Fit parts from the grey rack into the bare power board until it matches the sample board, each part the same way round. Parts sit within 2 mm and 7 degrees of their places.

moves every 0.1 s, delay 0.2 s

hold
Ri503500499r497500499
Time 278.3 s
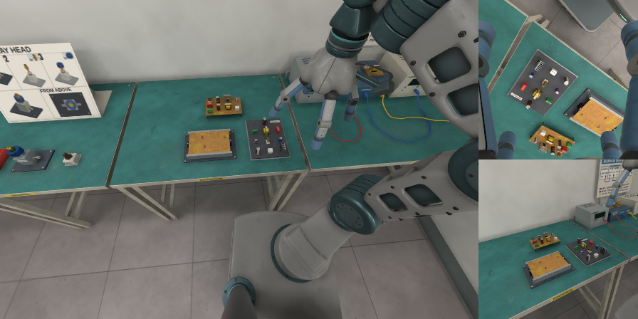C560 R546585333500600500400500507160t500407658i593500658m500593658r407500658e582545276

Ri511500495r489500495
Ri518500490r482500490
Ri521500487r479500487
hold
Ri512500491r488500491
Ri509500493r491500493
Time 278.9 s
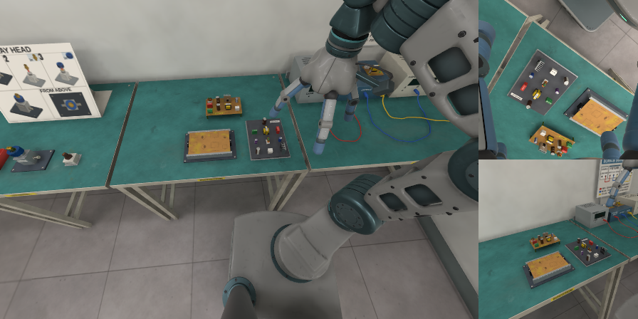C560 R546585333500600500400500507160t500407658i614500646m500593658r386500646e582545276

Ri507500494r493500494
Rt500501500m500499500
R500501501500499500500t500512500m500488500
R500504502500497500500
R500507502500494500500t500511499m500489499
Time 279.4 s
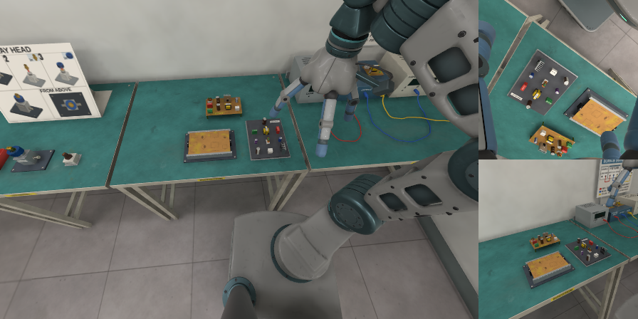C560 R546585333500600500400500507160t500411658i624500638m500590658r376500638e582545276

R500508503500492500500t500511499m500490499
R500510504500491500500t500512500m500489500
R500512505500490500500t500512500m500488500
R501513505500489500500t500513500m500488500
R500514506500488500500t500512500m500488500
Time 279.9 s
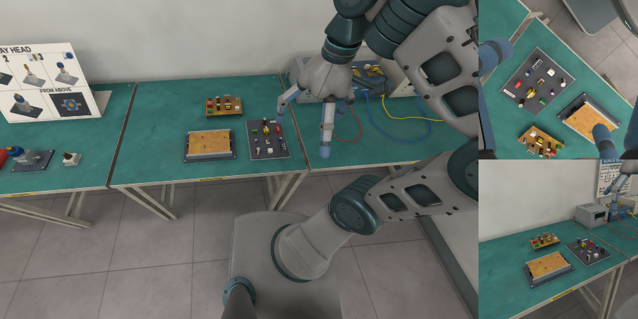C560 R546590335500600500400500492121t500431657i624500638m500571658r376500638e582545276

R500515506500486500500t500512500m500488500
R500517507500485500500t500512500m500488500
R500518507501485500500t500512500m500488500
R500519507501484500500t500512500m500488500
R500519507500483500500t500512500m500488500
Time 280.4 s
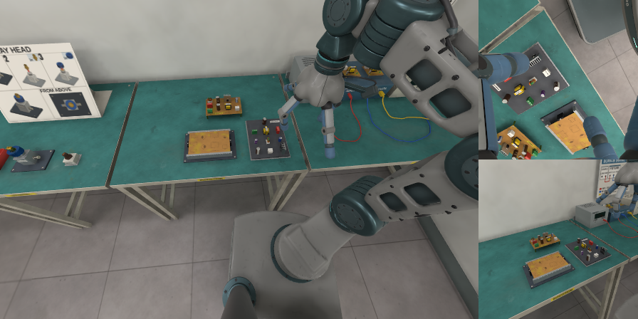C560 R546598338500600500406500467084t500451657i624500638m500554658r376500638e581545277

R500519508500482500500t500512500m500488500
R500520508501482500500t500505500m500487500
R500520508501482500500t500505500m500494500
R500521508500482500500m500494500
R500521509500482500500t500504499i499500501m500495498r501500501
